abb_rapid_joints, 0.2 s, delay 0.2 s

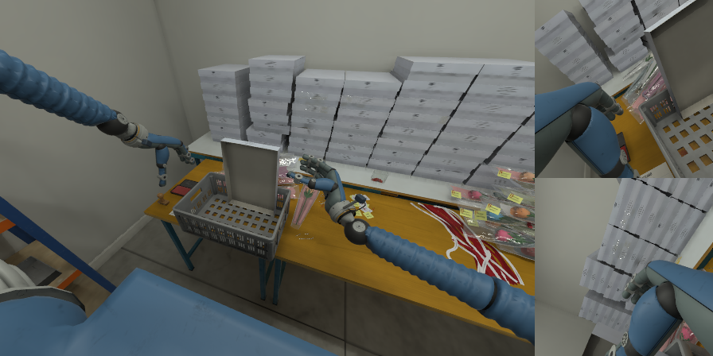R joints 51 32 100 102 -56 30 30, 720 104 1087, 22 96 17, 98 -21 -6, 120, tips 26 1 198, 37 148 200, 7 148 200, -22 149 194. L joints 158 48 -21 103 -24 -8 -27, 608 660 1016, 0 0 -100, -100 0 0, 154, tips 26 17 196, 37 -167 198, 7 -168 200, -22 -169 194. Torso joints 330. Camera 102 33 1507, 74 26 -62, 33 -94 0
T_ROB_R: MoveAbsJ [51.0,32.2,100.2,101.6,-55.7,29.8,29.8], vmax, fine, tool0;
T_ROB_R: g_MoveTo 120.3;
T_ROB_R: Set_thumb [26.1,1.5,198.1];
T_ROB_R: Set_index [37.5,147.6,200.3];
T_ROB_R: Set_middle [6.8,147.7,199.7];
T_ROB_R: Set_ring [-22.0,148.7,194.0];
T_ROB_L: MoveAbsJ [158.3,48.2,-20.9,103.2,-24.2,-7.5,-27.4], vmax, fine, tool0;
T_ROB_L: g_MoveTo 153.6;
T_ROB_L: Set_thumb [26.5,17.3,196.4];
T_ROB_L: Set_index [37.1,-167.1,198.5];
T_ROB_L: Set_middle [7.0,-167.7,199.5];
T_ROB_L: Set_ring [-22.0,-168.5,193.7];
Set_torso [330.2];

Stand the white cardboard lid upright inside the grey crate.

Stop;
